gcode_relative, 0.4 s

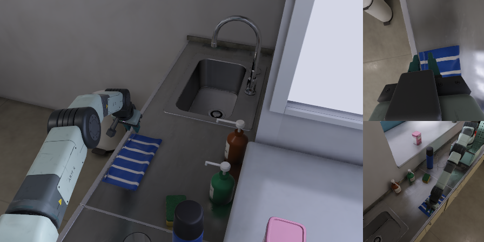R 747 106 57, 43 0 -90, -2 -100 -1, 24. Camera -155 -353 945, 73 22 -65, 30 -95 2

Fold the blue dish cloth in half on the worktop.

G91 G1 X0.8 Y1.0 Z-2.0 A0.0 B-0.2 C0.0 S21.2
